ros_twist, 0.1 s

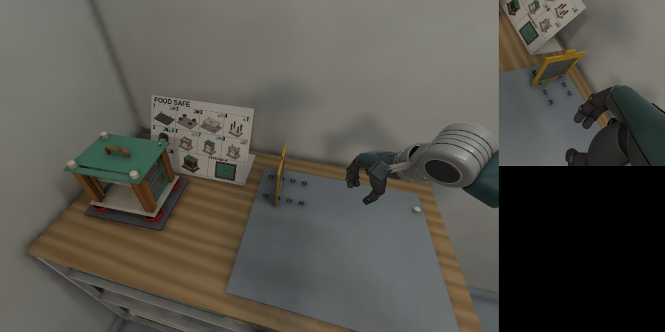R 470 -281 299, -1 0 -100, 98 20 -1, 35, tips 15 22 124, 24 72 125, 6 72 125, -10 40 66, -21 39 60. Base. Head -3 44. Camera 134 -10 721, 71 -3 -70, -5 -100 0

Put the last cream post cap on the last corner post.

twist: {linear: {x: 0.002, y: -0.005, z: -0.002}, angular: {x: 0.00, y: 0.00, z: 0.00}}
gripper: {position: 0.035}
thumb: {thumb_x: 0.000, thumb_y: 0.000, thumb_z: 0.000}
index: {index_x: 0.000, index_y: 0.000, index_z: 0.000}
middle: {middle_x: 0.000, middle_y: 0.000, middle_z: 0.000}
ring: {ring_x: 0.000, ring_y: 0.000, ring_z: 0.000}
little: {little_x: 0.000, little_y: 0.000, little_z: 0.000}
cmd_vel: {linear: {x: -0.055, y: -0.189}, angular: {z: 0.03}}
head: {pan: 0.00, tilt: 0.00}
